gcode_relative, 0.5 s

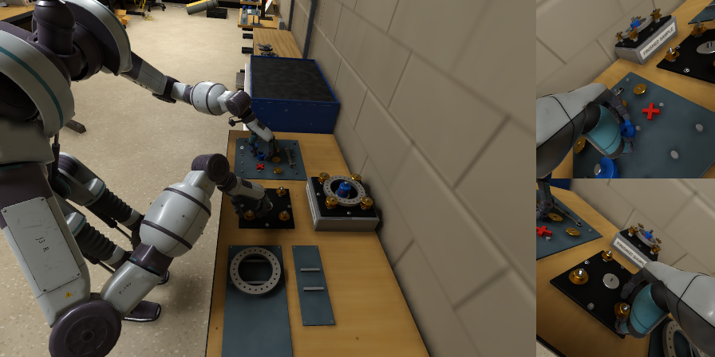R 572 -97 849, 3 -3 -100, 99 13 3, 42, tips 21 27 153, 33 89 155, 9 89 155. L 624 268 828, 0 0 -100, -97 26 0, 34, tips 22 -31 153, 33 -84 154, 9 -85 154. Base. Camera 548 -707 1554, 9 74 -66, 100 -5 8

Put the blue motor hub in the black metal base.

T1 G91 G1 X1.0 Y-9.5 Z20.9 A0.0 B0.0 C0.5 S42.6
T2 G91 G1 X0.3 Y-7.1 Z20.3 A0.0 B0.0 C-0.3 S18.0
T2 M100 (thumb) -0.5 -1.2 0.5
T2 M100 (index) 0.4 3.2 -0.7
T2 M100 (middle) 0.0 1.7 0.1
